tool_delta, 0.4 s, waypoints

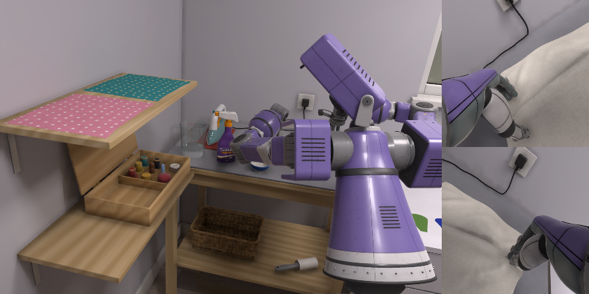R 529 598 1526, 0 100 1, 24 0 97, 0, tips 13 42 124, 21 46 124, 6 50 126, -12 46 122. L 298 656 1572, 0 100 0, -10 0 -100, 64, tips 15 -8 125, 21 -86 126, 4 -87 126, -13 -87 122. Base. Camera 676, 2 40 92, 100 -6 0

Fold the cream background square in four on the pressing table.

R500500500t507534480i498481489m498488493r500501500 L500500505500500500501t500500500i500499500m500500500r500500500 B500500500
